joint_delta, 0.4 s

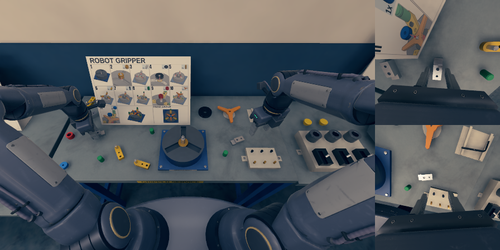R joints -20 12 -26 110 -17 58 -16, 395 -273 123, 0 0 -100, 34 -94 0, 53. L joints 24 28 -1 95 -23 50 -76, 445 408 26, 0 0 -100, -91 -42 0, 38. Torso joints 503. Base. Head 0 54. Camera 45 0 646, 58 0 -81, 0 -100 0

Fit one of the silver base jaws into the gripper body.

L500499500502500498500462 B500500500
